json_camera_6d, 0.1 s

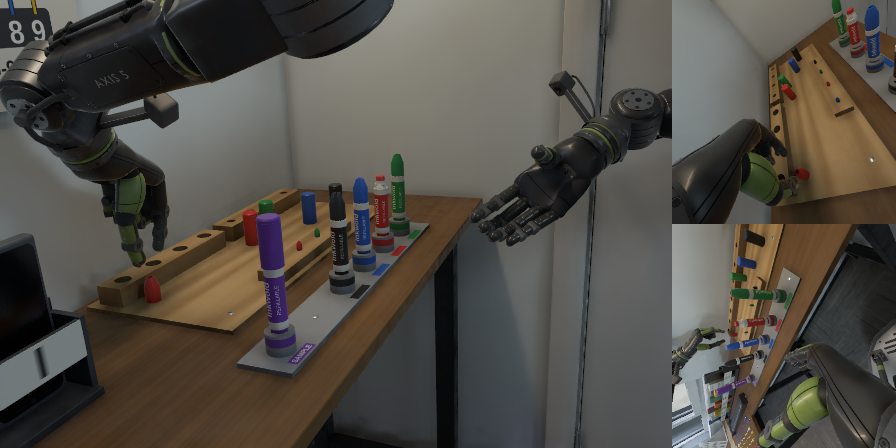R 212 -44 766, -68 19 -71, -44 67 60, 96, tips 15 -12 123, 21 106 124, 4 106 125, -13 107 122, -28 104 102. L -218 27 726, 7 95 31, -18 31 -93, 18, tips 15 -24 124, 16 -70 126, 7 -43 74, -10 -40 66, -21 -39 60. Camera 1045, -6 -95 -30
{"right": {"position": [0.212, -0.044, 0.766], "rotation": [-0.590, -0.720, 0.365, -0.442, 0.666, 0.600], "gripper": 0.096, "thumb": [0.015, -0.012, 0.123], "index": [0.021, 0.106, 0.124], "middle": [0.004, 0.106, 0.125], "ring": [-0.013, 0.107, 0.122], "little": [-0.028, 0.104, 0.102]}, "left": {"position": [-0.218, 0.027, 0.726], "rotation": [0.982, -0.006, -0.191, -0.179, 0.315, -0.932], "gripper": 0.018, "thumb": [0.015, -0.024, 0.124], "index": [0.016, -0.070, 0.126], "middle": [0.007, -0.043, 0.074], "ring": [-0.010, -0.040, 0.066], "little": [-0.021, -0.039, 0.060]}}

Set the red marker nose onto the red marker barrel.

{"right": {"position": [0.212, -0.044, 0.766], "rotation": [-0.589, -0.721, 0.364, -0.443, 0.665, 0.601], "gripper": 0.096, "thumb": [0.015, -0.012, 0.123], "index": [0.021, 0.106, 0.124], "middle": [0.004, 0.106, 0.125], "ring": [-0.013, 0.107, 0.122], "little": [-0.028, 0.104, 0.102]}, "left": {"position": [-0.221, 0.044, 0.730], "rotation": [0.971, 0.009, -0.239, -0.230, 0.315, -0.921], "gripper": 0.018, "thumb": [0.015, -0.024, 0.124], "index": [0.015, -0.070, 0.126], "middle": [0.006, -0.043, 0.074], "ring": [-0.010, -0.040, 0.066], "little": [-0.021, -0.039, 0.060]}}
